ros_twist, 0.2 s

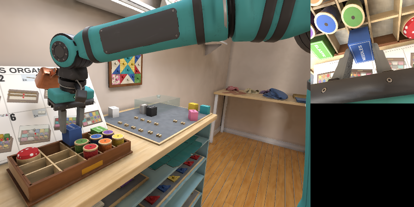R 739 -29 945, 19 -8 -98, 37 93 0, 38. Camera 365 355 1136, 27 -94 -22, -96 -28 4

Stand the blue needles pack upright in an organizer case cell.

twist: {linear: {x: 0.003, y: 0.000, z: -0.023}, angular: {x: 0.00, y: 0.00, z: 0.00}}
gripper: {position: 0.033}
